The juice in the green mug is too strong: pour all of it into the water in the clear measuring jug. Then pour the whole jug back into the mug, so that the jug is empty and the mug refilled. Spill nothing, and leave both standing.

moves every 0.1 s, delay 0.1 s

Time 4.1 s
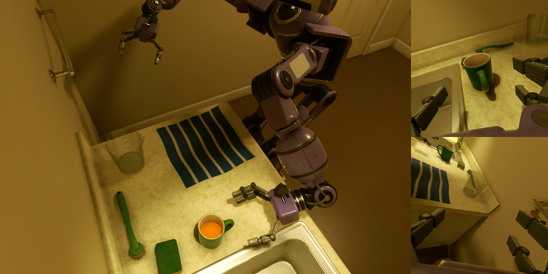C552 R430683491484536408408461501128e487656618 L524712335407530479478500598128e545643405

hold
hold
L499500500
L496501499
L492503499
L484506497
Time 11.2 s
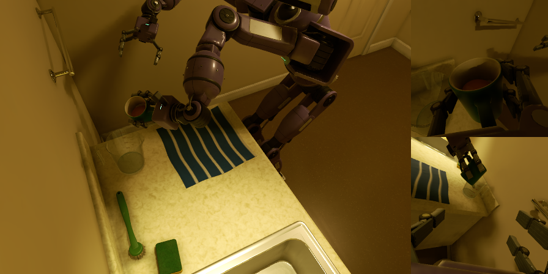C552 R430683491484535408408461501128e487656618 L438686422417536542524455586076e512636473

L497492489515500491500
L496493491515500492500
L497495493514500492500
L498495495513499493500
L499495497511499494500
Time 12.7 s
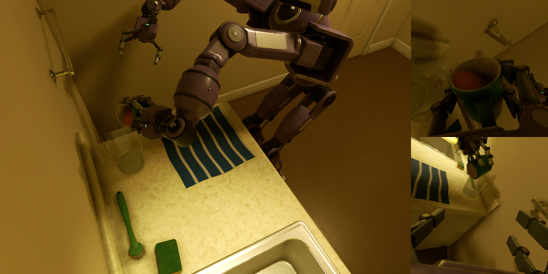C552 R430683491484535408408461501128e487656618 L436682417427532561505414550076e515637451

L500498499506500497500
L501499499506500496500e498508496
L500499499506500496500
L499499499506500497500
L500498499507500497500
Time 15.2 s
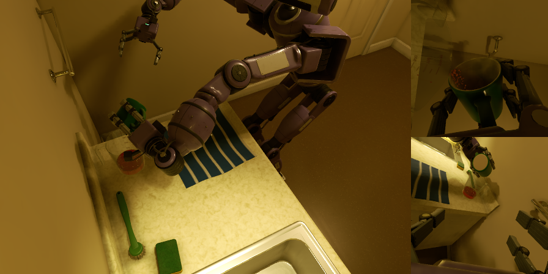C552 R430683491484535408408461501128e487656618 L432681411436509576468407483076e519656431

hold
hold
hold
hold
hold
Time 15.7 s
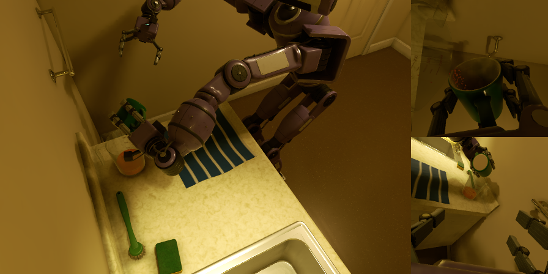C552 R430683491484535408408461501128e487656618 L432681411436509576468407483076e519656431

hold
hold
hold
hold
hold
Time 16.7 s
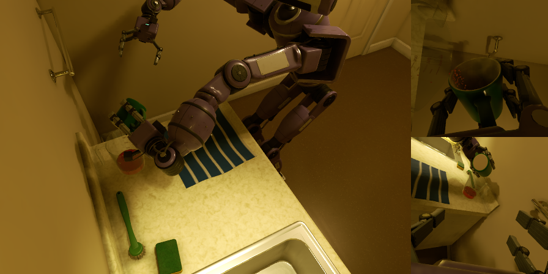C552 R430683491484535408408461501128e487656618 L432681411436509576468407483076e519656431

L501499502495500502500
L502498504492500504500
L503499505489500506500
L504499506485501509500
L504499507481501511500
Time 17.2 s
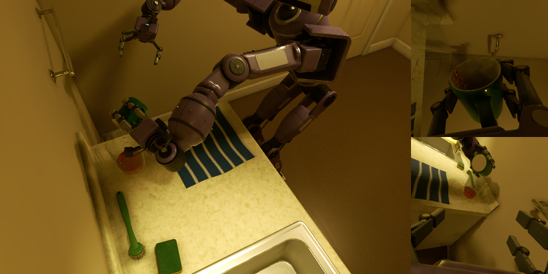C552 R430683491484535408408461501128e487656618 L434681413434516574478402502076e517652438

L504500508479500512500
L503500508478500512500
L503500506477500512500
L503501505477500513500
L502502504478500513500e493501527
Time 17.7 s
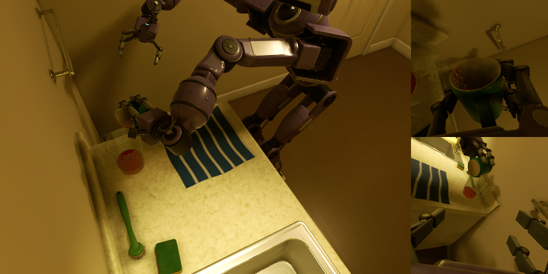C552 R430683491484535408408461501128e487656618 L435681416429529564499408540076e512646454

L501503503478500513500e493507527
L502504504477501513500e495504526
L503506506477500513500e498495528
L505506510478500513500e498497530
L508507513477500512500e498503536
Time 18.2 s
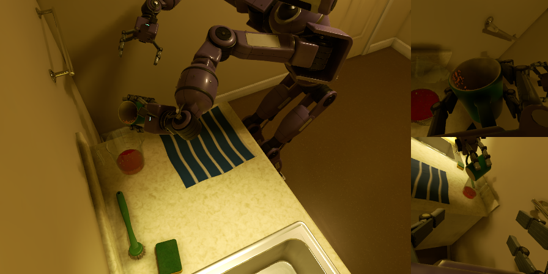C552 R430684491484535408408461501128e487657618 L437684419419535547520441578076e509647470

L510507514477500512500
L514507510478500512500e501503532
L528501493481498510500e502495515
L542493475486496508500e503483496
L547489464489495506500e503480484
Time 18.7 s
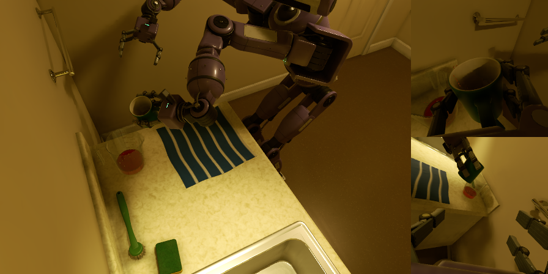C552 R430683492484535408408461501128e487656618 L448686420411534531525479594076e510646482

L547491460490494504500e505477474
L543496456492493503500e506478467
L539498452494491503500e507481462
L537502448495490502500e506491460
L535503447496490501500e510488457
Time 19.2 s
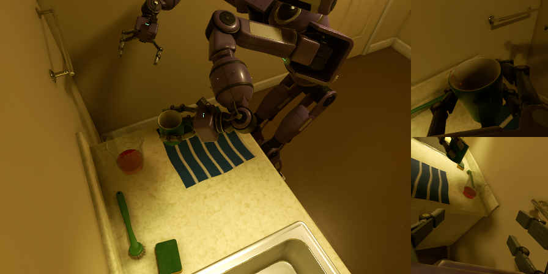C552 R430683491484535408408461501128e487656618 L472683397406530512511497599076e513636464

L532507446498490500500e512491455
L529510446499490500500e510503457
L527514446500490500500e509511459
L525516446500490500500e510514460
L523522447500490499500e511518461
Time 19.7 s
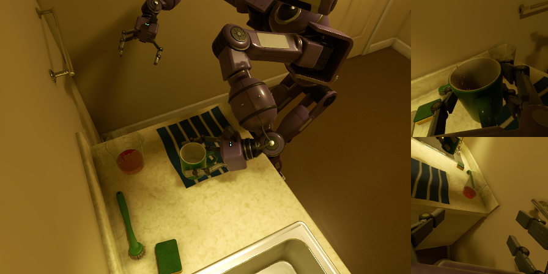C552 R430683491484535408408461501128e487656618 L491690364405530492492499600076e519638440

L521528448500490500500e511522464
L518534453500491500500e512527465
L515538460500493500500e511529470
L509539476500495500500e507529480
L503538492e503525489
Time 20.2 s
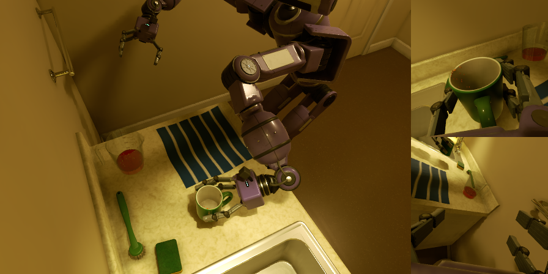C552 R430683491484535408408461501128e487656618 L500707341407530480479499598076e526653422

L500530500
L499520501
L500513501
L500506501500500500540
L500502501500500500540
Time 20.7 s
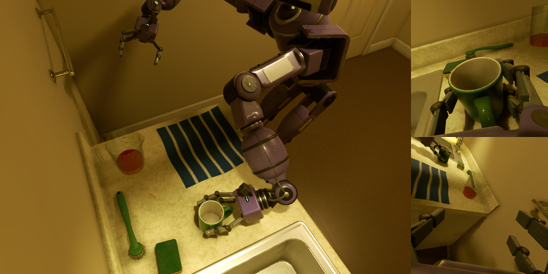C552 R430683491484535408408461501128e487656618 L500720340407530479478499597076e526660420

L500502501500500500540
L499502501500500500540
L499502500500500500540
L500500500500500500540
L501499500500500500528
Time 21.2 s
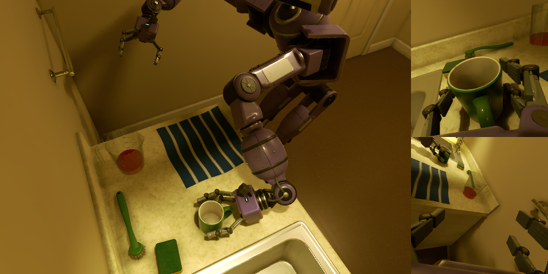C552 R430683491484535408408461501128e487656618 L500721340407530479478500597119e526661420

hold
L500500500
hold
hold
R500501497 L503499501
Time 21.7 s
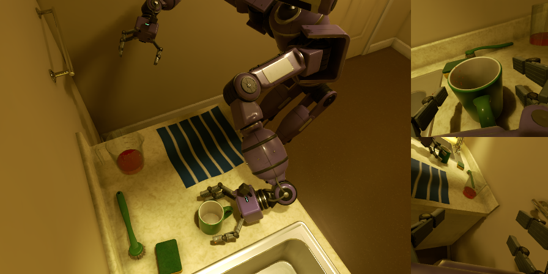C552 R430683491484535408408461501128e487656618 L500721340407530479478500597128e526661420

R500503493499500499500 L506498501
R499506486498500497500 L512496502
R499509480498500496500 L518494504
R499512472496500495500 L525492505
R498513466494500493500 L530490506e510484490
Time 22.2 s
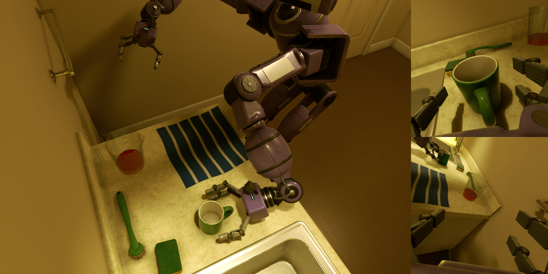C552 R430686484486533407406466502128e482661612 L507718342407530479477500597128e527659419

R498516460493500490500 L534488505e518472483
R499516457492500489500 L537485502e522471482
R499517457491499489500 L535482494e524477481
R498518457491499488500 L532481486e529477479
R497518457491500488500 L528479479e528483480
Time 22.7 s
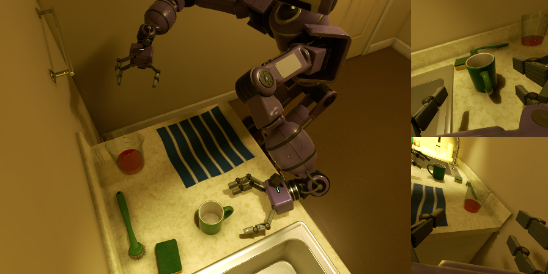C552 R430696461494522403401486503128e473678593 L526710342407530478477500597128e540645409

R498516456491501489500 L526478475e528485482
R499519457492500490500 L526478475e530484483
R499517458494500492500 L525478475e528486486
R498516460496501495500 L523479477
R498514463 L520481479
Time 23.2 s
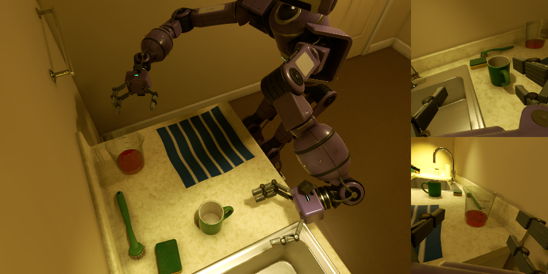C552 R429706435498509400400506503128e471696570 L541697328407530479478500598128e555638401

R498512470 L516485483e520493492
R498508477 L513488487e521488494
R499506485 L509492492500499500500e514492496
R500504492 L505495495
R500503497 L502498497
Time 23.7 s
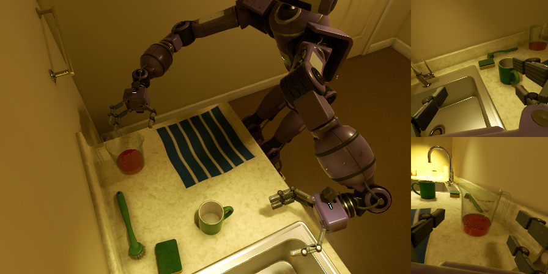C552 R429711423497508400400506504128e472700558 L548691321407531479477500597128e563635398

R500500499
hold
hold
hold
L500500500
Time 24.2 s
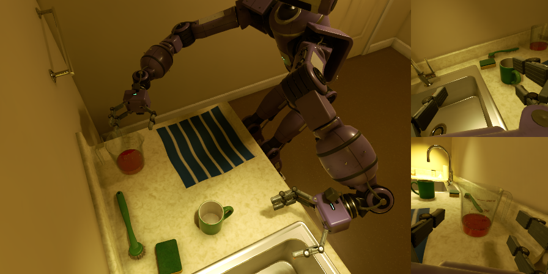C552 R429711423497508400400506504128e472699558 L548691321407531478477500597128e564635398

R499500498
R500501494
R500503487
R499505479
R500505472
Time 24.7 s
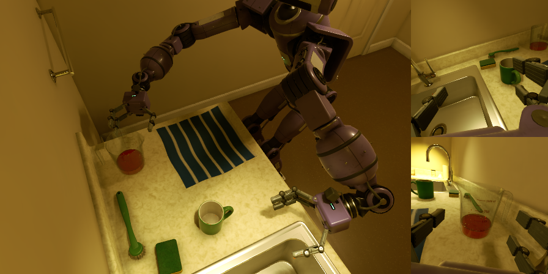C552 R428712419497508400400506504128e473700551 L548691321407531478477500597128e564635398

R499505469
R499504469
R499503471
R499502476
R499501481
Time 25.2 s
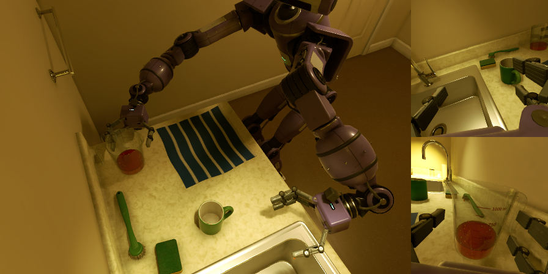C552 R428714402497508400400506503128e477700532 L548691321407531478477500597128e564635398

R499501487
R499501491
R499501495
hold
hold
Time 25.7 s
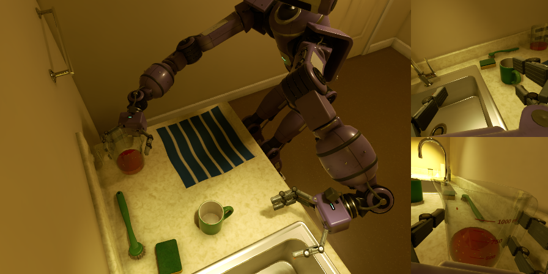C552 R428715396497508400400506504128e480699525 L548691321407531478477500597128e564635398

hold
R500500500500500500460
R500500500500500500460
R500500500500500500460
hold
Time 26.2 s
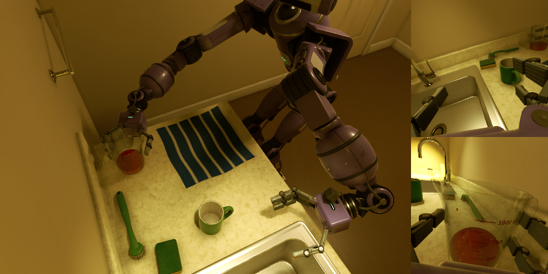C552 R428714396497508400400506504125e480699525 L548691321407531478477500597128e564635398

R499500500500500500460
R499500500500500500490
R500500500500500500490
R500500500500500500490
hold
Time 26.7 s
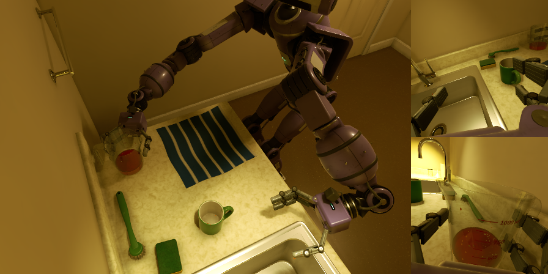C552 R428714397497508400400506504117e480699525 L548691321407531478477500597128e564635398

hold
hold
hold
R500497500
R500491500
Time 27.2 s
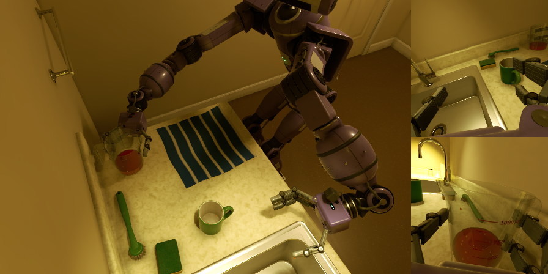C552 R428714397497508400400506504117e480699525 L548691321407531478477500597128e564635398

R500482500
R501475499
R506470495500503500500
R513469488500506500500
R523480478500510500500
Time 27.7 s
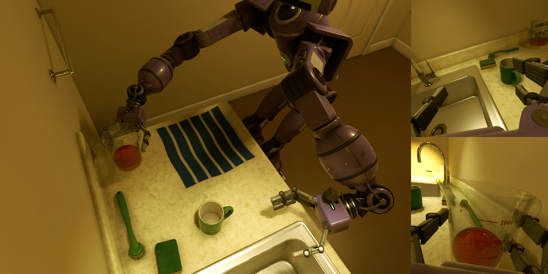C552 R429703395493508401400507507117e476692529 L548691321407530478477500597128e564635398

R531492470500514500500
R536498466500516500500e503473479
R535499467500516501500e509472468
R533499468501516503500e516475461
R533496469502515505500
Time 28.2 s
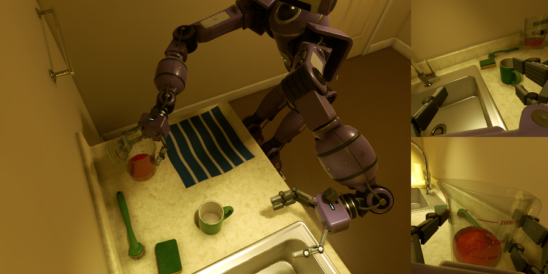C552 R447699378466507406406506535117e479679516 L548691321407531478477500597128e564635398

R532496470503515507500
R529496471503514509500
R526500473504511510500
R522504476505509511500
R518504481504507510500
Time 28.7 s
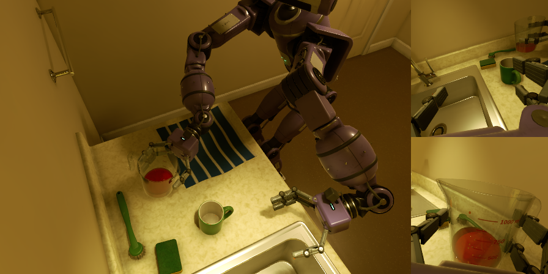C552 R464699361441504419420487558117e498676493 L548691321407531478477500597128e564635398

R514503487504504508500
R508502492503502505500
R503501496502502503500
R502501498
hold
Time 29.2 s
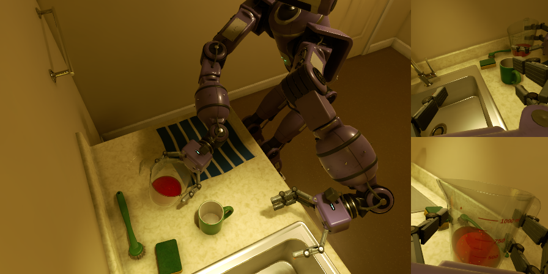C552 R469701357437502423424477561117e506678486 L548691321407531478477500597128e564635398

hold
hold
R502499499501500503500
R504500497503500505500
R506499496505501508500
